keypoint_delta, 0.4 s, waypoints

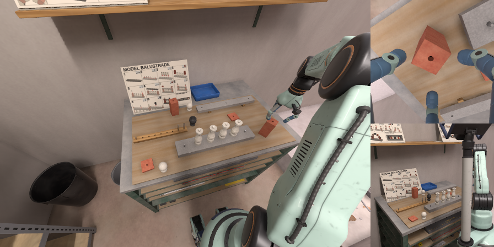R 469 484 458, -1 100 0, -73 0 68, 73, tips 0 -45 147, 38 22 146, -38 22 147. Base. Head -14 50. Camera 646, 0 77 64, 100 0 0

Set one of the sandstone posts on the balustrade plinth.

R501581500506500497499501503t500500500i500500500m500500500 B500500500 E500500
